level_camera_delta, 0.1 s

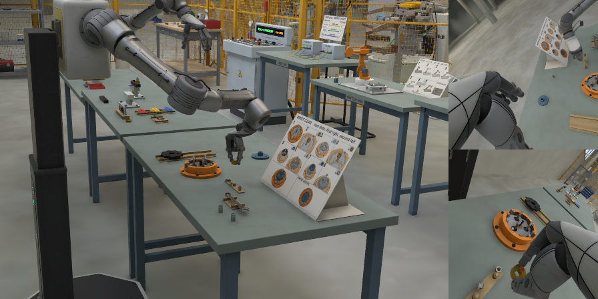R 51 649 2094, 0 100 1, -62 -1 78, 11, tips 15 30 134, 17 67 136, 7 47 72, -11 44 64. L -129 276 2573, 0 100 0, -89 0 46, 104, tips 9 10 133, 25 -112 135, 6 -113 135, -11 -113 131. Base. Camera 743, 0 28 96, 100 -2 0

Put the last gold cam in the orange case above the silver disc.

R462491533500491500489t500507498i501494499m500500500r500500500 L500500500500500500500 B500500500
